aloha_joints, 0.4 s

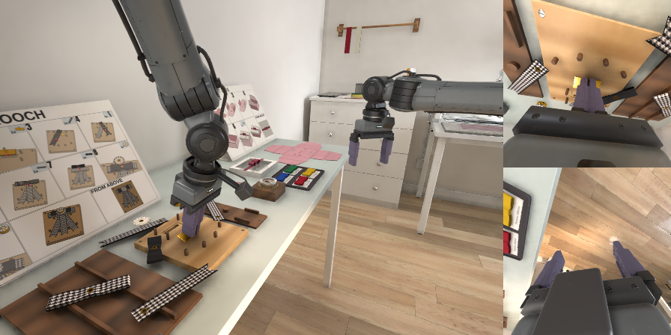R joints 15 -9 -31 77 6 -95 27, 463 12 74, 0 0 -100, 0 -100 0, 94. L joints -8 85 -50 106 -24 -32 147, 247 540 33, 17 22 -96, -79 61 0, 3. Torso joints 611. Base. Camera -258 500 344, 93 -16 -34, -17 -98 -1
[-0.144, 1.490, -0.871, 1.846, -0.419, -0.558, 2.558, 0.03, 0.269, -0.158, -0.548, 1.351, 0.097, -1.662, 0.472, 1.00, 0.611, 0.000, 0.000, 0.000]

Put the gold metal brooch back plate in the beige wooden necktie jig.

[-0.095, 1.494, -0.830, 1.775, -0.580, -0.371, 2.574, 0.05, 0.268, -0.158, -0.549, 1.352, 0.097, -1.663, 0.472, 1.00, 0.611, 0.000, 0.000, 0.000]
